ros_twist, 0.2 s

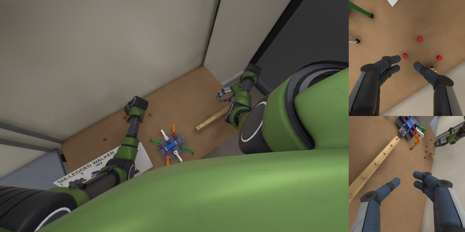R 426 -458 184, 1 81 -59, 44 53 73, 27, tips 0 -22 146, 12 21 147, -12 22 147. L 502 113 114, -3 3 -100, 56 83 0, 27, tips 0 23 146, 12 -21 147, -12 -22 147. Base. Camera 88 -21 1006, 36 -12 -93, -32 -95 0

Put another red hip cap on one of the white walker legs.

right_twist: {linear: {x: 0.000, y: 0.000, z: 0.000}, angular: {x: 0.00, y: 0.00, z: 0.00}}
right_gripper: {position: 0.027}
right_thumb: {thumb_x: 0.000, thumb_y: 0.000, thumb_z: 0.000}
right_index: {index_x: 0.000, index_y: 0.000, index_z: 0.000}
right_middle: {middle_x: 0.000, middle_y: 0.000, middle_z: 0.000}
left_twist: {linear: {x: 0.176, y: 0.221, z: -0.063}, angular: {x: 0.00, y: -0.02, z: -0.09}}
left_gripper: {position: 0.027}
left_thumb: {thumb_x: 0.000, thumb_y: 0.000, thumb_z: 0.000}
left_index: {index_x: 0.000, index_y: 0.000, index_z: 0.000}
left_middle: {middle_x: 0.000, middle_y: 0.000, middle_z: 0.000}
cmd_vel: {linear: {x: 0.000, y: 0.000}, angular: {z: 0.00}}
